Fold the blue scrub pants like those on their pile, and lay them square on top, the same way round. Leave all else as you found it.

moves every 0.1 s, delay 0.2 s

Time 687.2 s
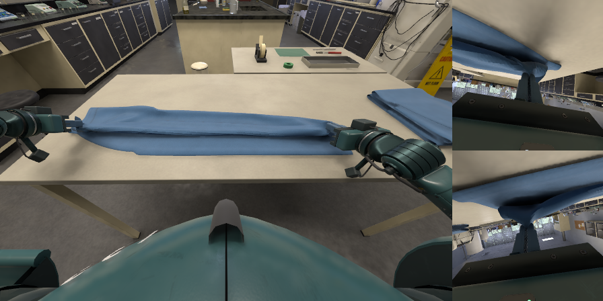C548 R581578347492538592400500491003e623576234 L374581354499561579400500499002e364540237 E500548

R501504492499501500500 L499502498
R501505492499501500500 L499502498
R500505492498500500500 L500502498
R500504493
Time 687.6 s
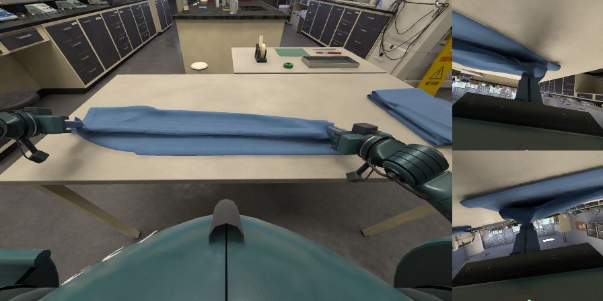C548 R581579344492539592400500492003e623577231 L373582354499561579400500499002e364540237 E500548

R500503494 L499501499
R500502497
R500501499
hold
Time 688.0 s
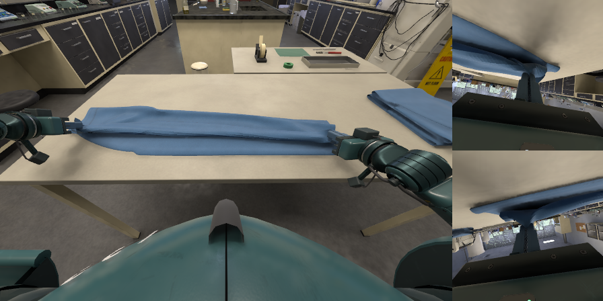C548 R582581341492540591400500492003e623577228 L373582353499561579400500499002e364540236 E500548

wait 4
R500500500499501500510 L501500500500500500510
R500500500499501500516 L501500500500500500517
hold
R500500499500500499511 L501501500499500500514
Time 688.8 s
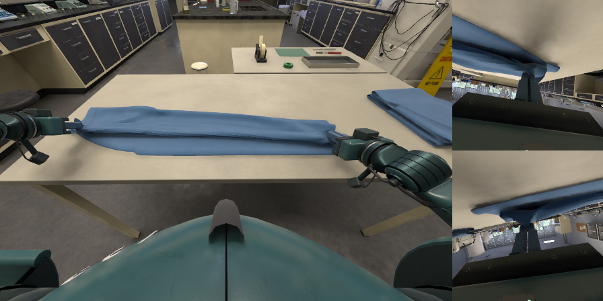C548 R582581341493541591400500492009e623577228 L373582353499561579400500499006e364540236 E500548

hold
R500500500500500500510 L500500500500500500510
R500500500 L500499499
R500499499499500500509 L500499498500501500509
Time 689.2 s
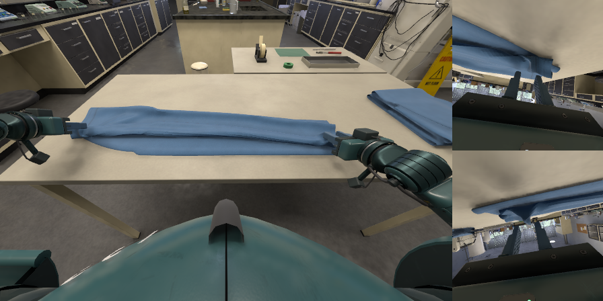C548 R582581341493541591400501492029e623577228 L374583353499562578400500499029e364540237 E500548

R500498495498500500500 L500498496499501500500
R500497492498500500508 L499497494498500500508
R501496491498500500500 L500495492
R500495491498500500505 L501494491499500500505
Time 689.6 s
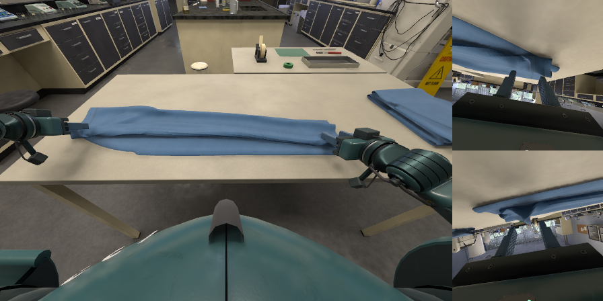C548 R582581340493542590400500492047e623576228 L374582352500562578400500500047e364540236 E500548

R499494493497501499500 L500494492498500500500
R499493496495500499500 L500493494496500499500
R499492499494500500500 L501492496495500500500
R499491500493501500500 L502491497494500500500
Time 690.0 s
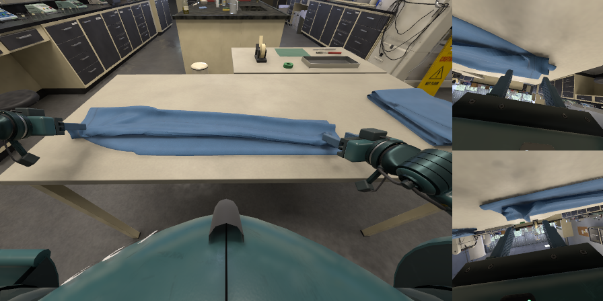C548 R582579336494546589400501493060e624574227 L374580349499564577400500499060e364541233 E500548

R498489500492501500500 L502489497494500500500
R497487501492500499500 L502488497493500500500
R497484502493500499500 L503486497493500500500
R497483503493500500500 L503486497494500500500
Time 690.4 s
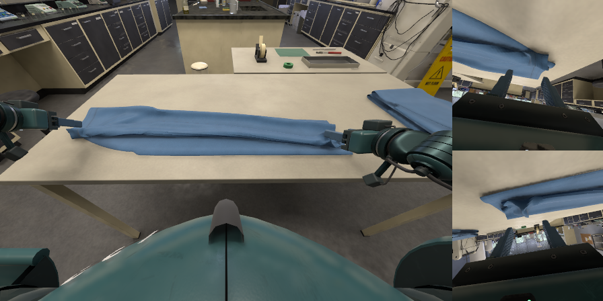C548 R581575336495555584400500494060e629565233 L374576347500571571400500499060e364540234 E500548

R497481503492500500500 L503484497494500500500
R497480504492501499500 L504482498494500500500
R496478506493501499500 L505481499493500500500
R495479507493500500500 L504483499494500500500
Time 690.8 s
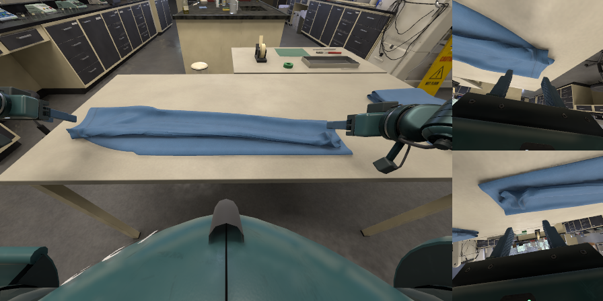C548 R580567337495564577400500494060e633544241 L375569346500577564400500499060e364539238 E500548

R496486505 L503489500496500500500
L501496500
R500499501500500500500
hold
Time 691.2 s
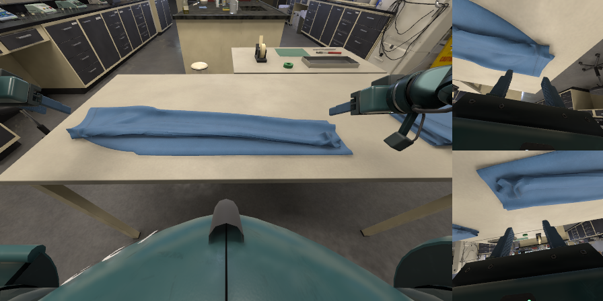C548 R578559339496571570400500495060e630516244 L377562345500582557400500500060e364536243 E500548

R500500500
hold
hold
hold
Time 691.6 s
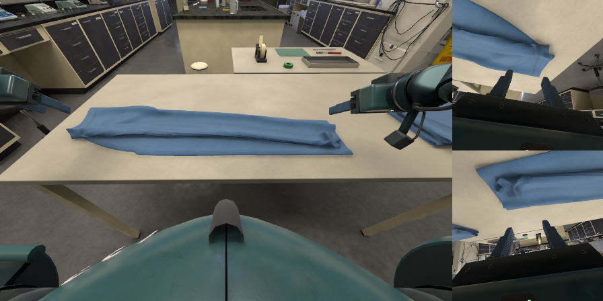C548 R578559340496571570400500495060e630515244 L377562345500582557400500499060e364536243 E500548

L499501500
hold
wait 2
R500498500 L501498500
R500492500e500491500 L500492500e500492499
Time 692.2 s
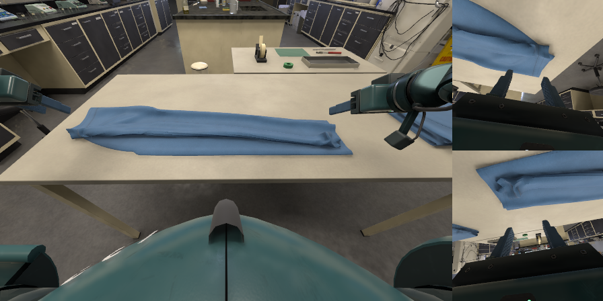C548 R578559339496571570400500495060e630515244 L377562345500582557400500499060e364536243 E500548

R500484500e500482501 L500484500e500483499
R500477500e500477500 L500477500e500478499
R500474500e499477500 L500474500e500478501
R500476500e499478500 L500475500e500479500
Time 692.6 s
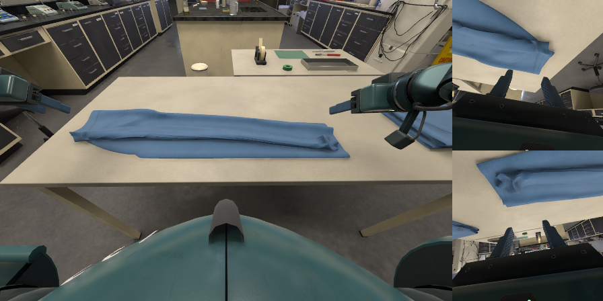C548 R578559339496571570400500495060e630516244 L377562345500582557400500499060e364538243 E500548

R500479500e500479500 L500478500e500479500
R500480500e500479500 L500480500e500479499
R500482500e500480500 L500482500e500479499
R500488500e501484501 L500488500e500482498
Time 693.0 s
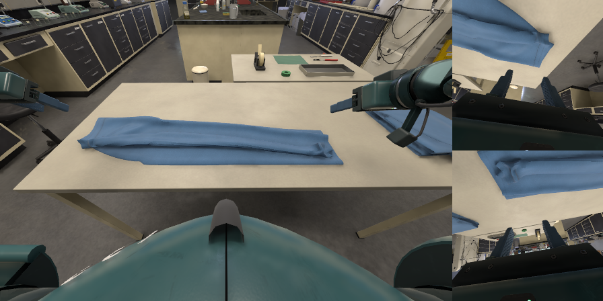C548 R578558340496571571400500495060e630516244 L377561345500582557400500499060e364537243 E500548

hold
L500500500
hold
R500498500
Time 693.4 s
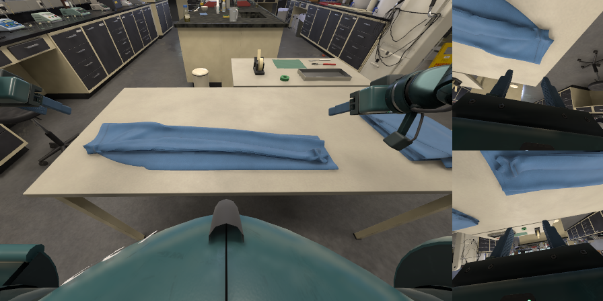C548 R578560340496571570400500495060e630515245 L377563345500582557400500499060e364536243 E500548

hold
hold
R500500500500500501500
R499501499499501503500
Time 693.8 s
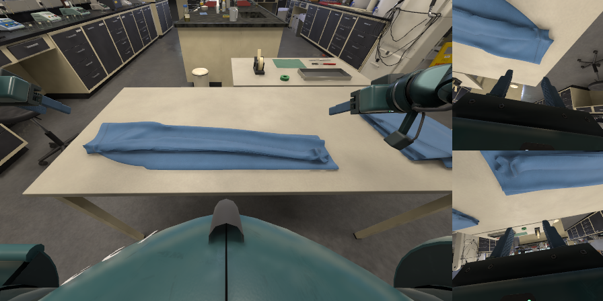C548 R578559339496571570400500495060e630515244 L377563345500582557400500499060e364536243 E500548

R497502499498502505500
R496502499498502508500e500501499
R494503498497503511500e502504497
R493503497496504514500e502506497
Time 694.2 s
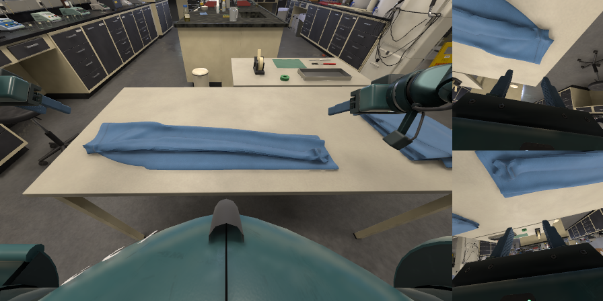C548 R577560339494572569400494497060e630516244 L377563345500582557400500499060e364536243 E500548

R491502497496505517500e502507496
R490501497495506520500e503509495
R488500498494507523500e503510497
R486498498494508525500e503511497
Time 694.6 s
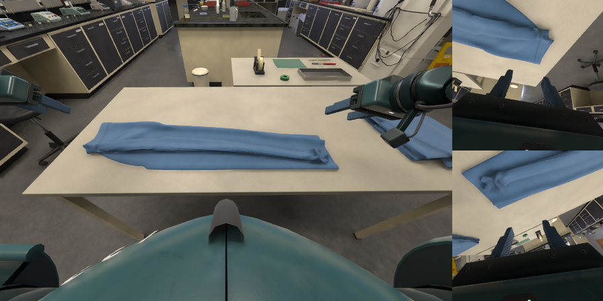C548 R574561338482573566404472504060e631518243 L377562345500582557400500499060e364536243 E500548

R485495499493508527500e503512497
R485492500492509530500e503513496
R484489501491509533500e503514496
R484484503491510535500e503516497
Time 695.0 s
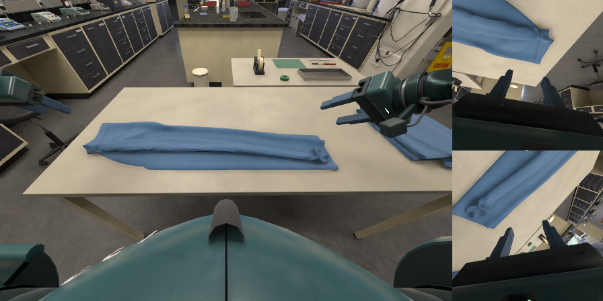C548 R569560337464569563420443518060e632523242 L377563345500582557400500499060e364536243 E500548

R485480505490511537500e502518500
R488477507488511539500e502518500
R491474509487511541500e501518502
R495471511486511543500e502519502
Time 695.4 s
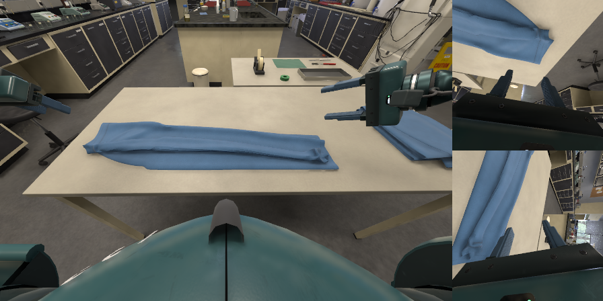C548 R561552339439550562471414541060e633529241 L377563345500582557400500499060e364536243 E500548

R499469514485511544500e500521504
R504468517484511545500e499521506
R510469520482510547500e499519508
R516473523481509548500e498521509
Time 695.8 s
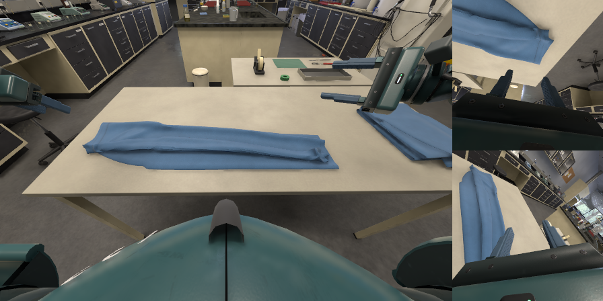C548 R560541344428523565527423557060e633537241 L377562345500582557400500499060e364536243 E500548

R519477525480508549500e498521509
R522483527478507549500
R524489529476506549500
R524497530474505549500
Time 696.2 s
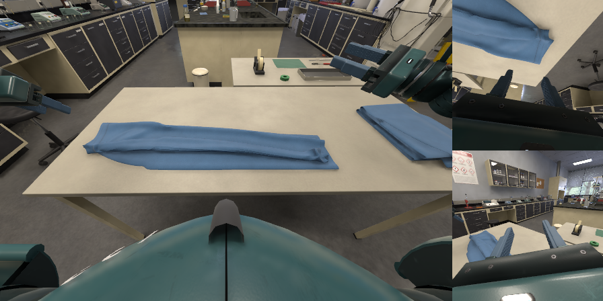C548 R567528355435488575576490564060e633546245 L377563345500582557400500499060e364536243 E500548

R521505530474504549500
R517513531473503548500
R512522531471501547500e493512518
R505527529470500546500e492512519
